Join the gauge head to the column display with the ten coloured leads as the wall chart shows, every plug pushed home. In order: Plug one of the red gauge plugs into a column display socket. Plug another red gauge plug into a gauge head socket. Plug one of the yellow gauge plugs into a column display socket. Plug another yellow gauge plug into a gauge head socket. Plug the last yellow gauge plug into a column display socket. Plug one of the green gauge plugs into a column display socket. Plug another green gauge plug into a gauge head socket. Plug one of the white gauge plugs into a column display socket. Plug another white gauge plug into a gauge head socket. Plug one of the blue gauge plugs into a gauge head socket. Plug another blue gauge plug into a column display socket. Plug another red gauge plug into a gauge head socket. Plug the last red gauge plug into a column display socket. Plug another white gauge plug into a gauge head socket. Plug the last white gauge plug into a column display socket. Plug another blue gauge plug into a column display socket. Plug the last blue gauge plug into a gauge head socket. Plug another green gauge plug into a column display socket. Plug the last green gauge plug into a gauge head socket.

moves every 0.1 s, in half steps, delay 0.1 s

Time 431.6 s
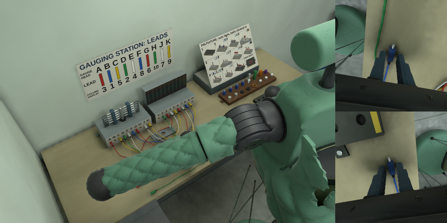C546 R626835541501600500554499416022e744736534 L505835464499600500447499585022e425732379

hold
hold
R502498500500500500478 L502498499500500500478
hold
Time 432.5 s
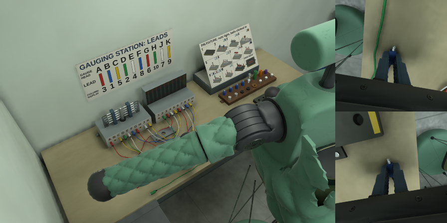C546 R626835541501600500554500416011e744737534 L505836464500600500447499585011e425733379

R499448496 L500448498
R481410495500494500500 L492412500500506500500
R456386493500488500500e470466538 L477386500500512502500
R423374493500478500500e438468559 L454378509500522500500
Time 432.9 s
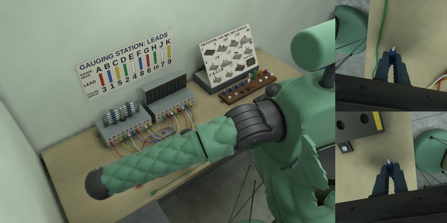C546 R623822540501600500556500417011e743731537 L504823464499600501450499586011e422721377

R399388493500470500500e408478570 L434394518500530500500
R377420496500464500500 L417424529498536500500
R372458499500462500500 L414460532498536500500
R366482499500462500500 L412482531500538500500
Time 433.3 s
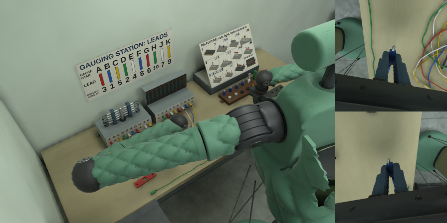C546 R601803540501600501573500431011e721729551 L489804468499600500470500595011e419703374

R368494500500462500500 L415490528502538500500
R368500502500462500500 L418496525502538500500
R368500502501462502500 L418496525502538500500
R368498500501464502500 L419494527500536502500
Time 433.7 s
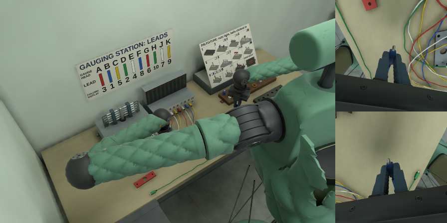C546 R572802541501600500589499454011e692732560 L470803475500600501498499600011e418696371

R364496499501462502500 L418494529500538502500
R366494501500464502500 L423498528500536500500
R366492501500464502500 L423498528502536500500
R368494502502462500500 L420498530502538500500
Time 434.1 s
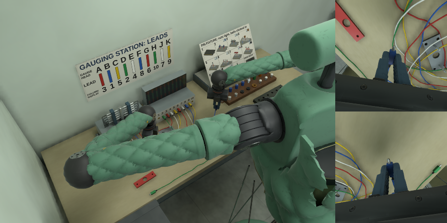C546 R542802541501600500598499480011e663731563 L452803481500600500524500597011e418695371

R368500500502462500500 L418498531501538502500
R367502497501462502500 L418498529500538502500
R369498498500462502500 L419498527500538502500
R369496496501462502500 L418498529500538500500
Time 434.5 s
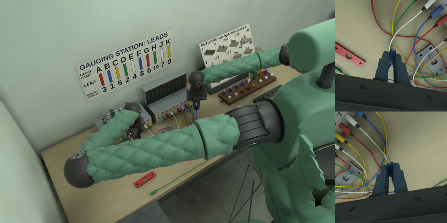C546 R513802541501600501600499508011e634728560 L434803488500600501551499586011e418697373

R372498493501464502500 L420500530502536500500
R371502495501464502500 L418502529501536502500
R374508499501464502500 L423510528500536502500
R389534499501466502500 L434536527500536502500
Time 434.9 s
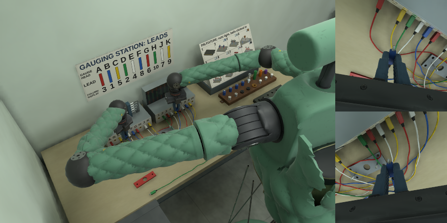C546 R484803541500600501594500535011e606726550 L416805495500600501572499569011e418703377

R414564499501470502500 L449562522501530502500
R447584499501478502500 L467580515501520502500
R478582499501488502500 L484578506500510502500e507558537
R500560500 L498556500500506502500
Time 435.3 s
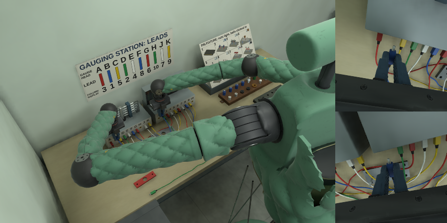C546 R467817540500600501585500552011e592732539 L405819499501600501584499555011e419713383

R508532502 L502528499
R508510500 L505510497
hold
hold
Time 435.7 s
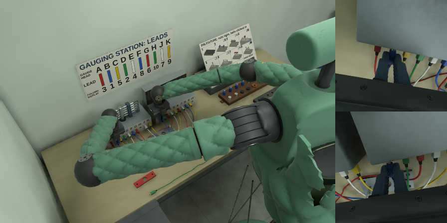C546 R468824540499600501585500553011e592734537 L405825499500600500585500553011e419715384

hold
hold
hold
hold
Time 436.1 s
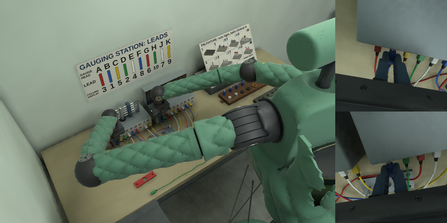C546 R467824540499600501585500553011e592734537 L405826499500600500585500553011e419715384

R504496499 L504494499
hold
hold
hold
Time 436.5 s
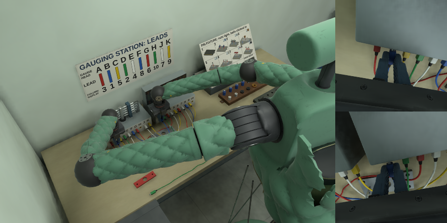C546 R468824540499600501585500553011e592734537 L405825499500600500585500553011e419715384

R502500499
R504504499 L502500500
R506506500 L501502502
R506504500 L504504501
R504504501 L502502500
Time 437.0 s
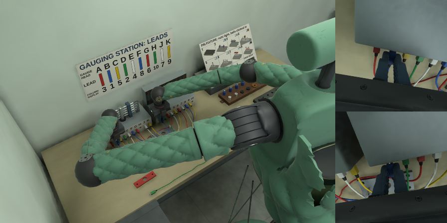C546 R468826540499600501585500553011e592735537 L405826500500600500585500553011e419716385

R501502502 L500500500
R500500502 L500498502
R499498504 L497498505
R499498506 L496496507
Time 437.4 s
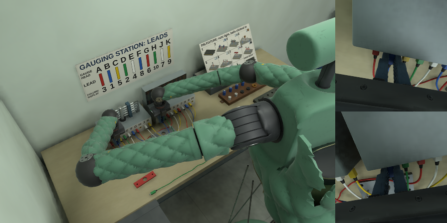C546 R468827541499600501585500553011e591735536 L405827500500600500585500553011e419717386

R496496507 L496494509
R496494509 L495494511
R495494511 L495494511
R495496511 L495494513502500500500
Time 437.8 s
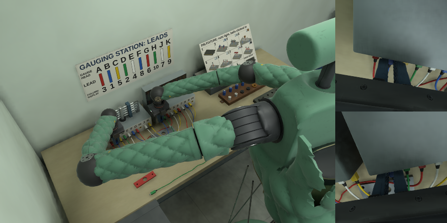C546 R467827543500600500585500553011e589735535 L404827502500600500585500553011e420719387

R495496511502500500500 L494494515
R495496511 L495494513
L498494510
R499496506
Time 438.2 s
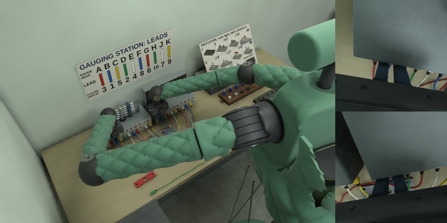C546 R466827544500600500585499553011e588735534 L403827503501600499585500553011e420720389

hold
hold
R501496502 L501494504
R504496501501500502515 L502494500504500501514
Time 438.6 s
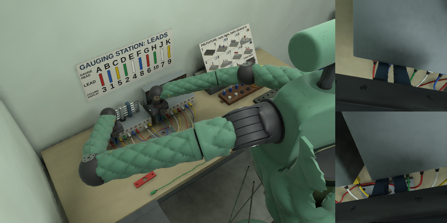C546 R466827544500600500585500553011e588735534 L403827503501600499585500553011e420720389

R504496501501500502507 L504494501504500501507
R504496501 L504494501
hold
hold
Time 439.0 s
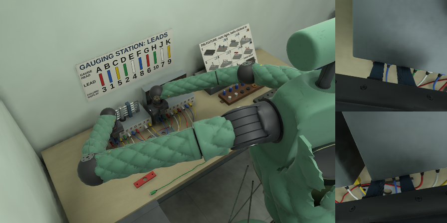C546 R466827545500600500585500553018e589735535 L403827503501600500585499553018e420719388

L503494497
R505492495 L503492495
R506478491 L506480491
R512464484 L510466484
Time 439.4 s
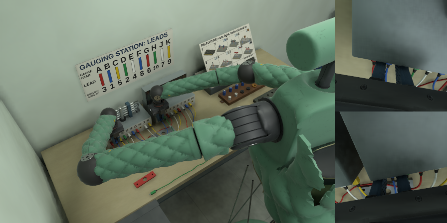C546 R466826544499600501585500553018e590734536 L403827503500600501585499553018e419718387

R523454475e506494508 L519454474
R535452466500502500504e517496515 L526450461500498500504
R554464466500512500500e533502523 L534464453500488500500
R573482471500522500500 L538484446500478500500
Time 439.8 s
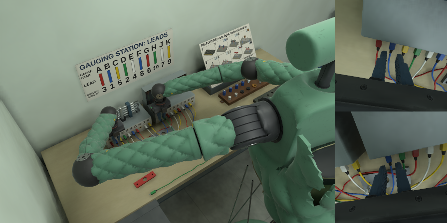C546 R471818539499600501586500552021e598732543 L407818497500600501584499555019e418708380

R596494470498534500500 L545494437498466500500
R612496464498544500500 L553494429498456500500
R626500459498550500500 L561494422500452500500
R636500458499552498500e604532528 L562494417500450500500
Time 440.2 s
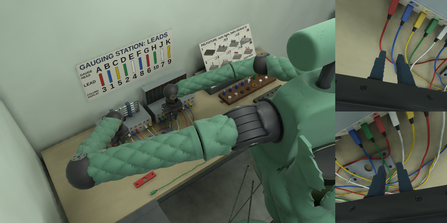C546 R492817532499600501596500527022e619735552 L417817483500600500566500575022e418696371

R632500459500550498500e600534519 L560492418500450498500
R628502458500552500500 L558494418500450498500
R622504458498552500500 L559498422500450500500
R621506460499552498500 L561504420500450500500
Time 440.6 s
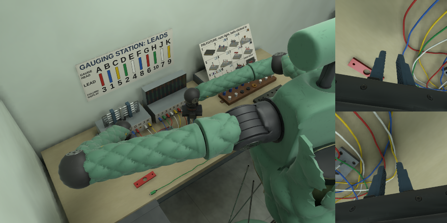C546 R519817523499600502599501490022e643741556 L430816465500600501534499594022e420682365

R621506462499550498500 L561500422500450500500
R621502462498550500500 L559498420500450498500
R621500462498550500500 L560496418500450498500
R623498461500550498500 L562496417498450500500
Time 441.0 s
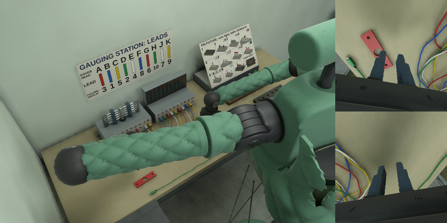C546 R545818515500600501589500454022e667747556 L442817449500600501498499600022e421670361

R623502461500550498500 L561498422498450500500
R617508461500550500500 L555502429500452500500
R604514464500548500500 L549510436500454500500
R584516469498540500500 L542516447500458500500
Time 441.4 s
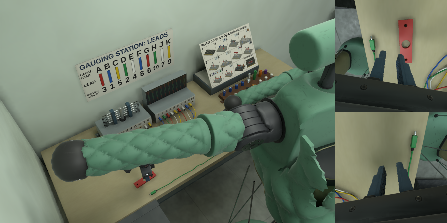C546 R570819507500600501566501425022e690753550 L455817433499600501463499593022e423664359

R554512481499528498500 L527516466500472500500
R527506490500516498500 L513510483500486500500
R509500496 L504504493500494500500
hold
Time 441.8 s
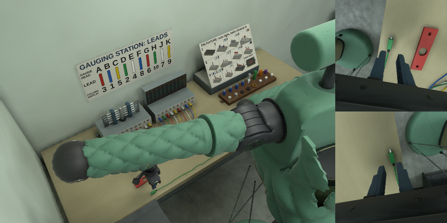C546 R580821504501600501551500414022e697756547 L459820426499600500447499584022e423665359

hold
L504496499500500500500
R505500497 L505498497
R505514497 L503514497
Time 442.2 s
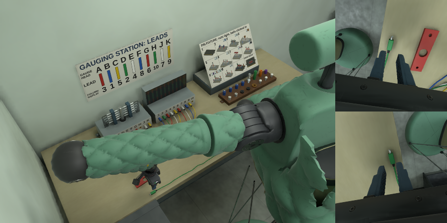C546 R580821504501600501551500414022e697756547 L459821427499600500446499584022e423665359

R503530497 L499532496
R502544499 L500546494
R502550499 L501550494
R502544499 L503544495
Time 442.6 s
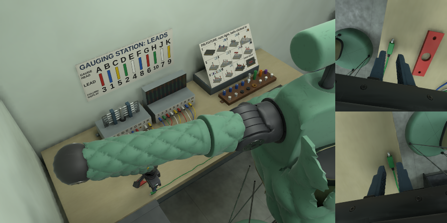C546 R580829503501600500551500414022e698759544 L459828426499600500446499584022e421673361

R502528499 L505530497
R503516497 L502516499
R503508497 L502506499
R502504499 L502502499
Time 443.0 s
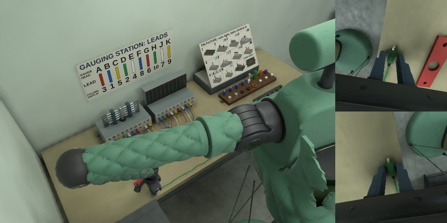C546 R580835503501600500551500414022e698761543 L459835426499600500446499584022e421677361

hold
hold
R502496500500498500478 L500496498500500500478
hold
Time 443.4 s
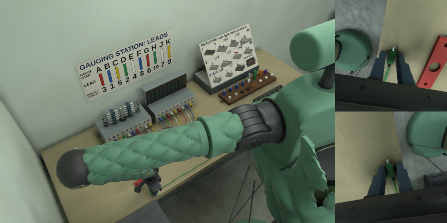C546 R580835503501600500552500414022e698761543 L459835426499600500446499584022e421678362

R502498499 L502496499
hold
hold
hold
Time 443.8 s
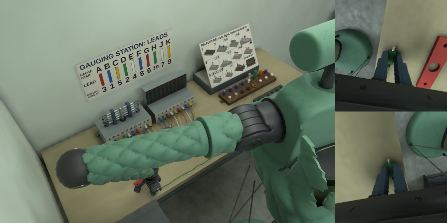C546 R580835503501600500552500415011e698761543 L459835426499600500446499584011e421678362

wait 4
L502498499
hold
hold
R501472496 L502474499
R499444498 L501446502500502500500
R490420508500492500500 L500422516500510500500
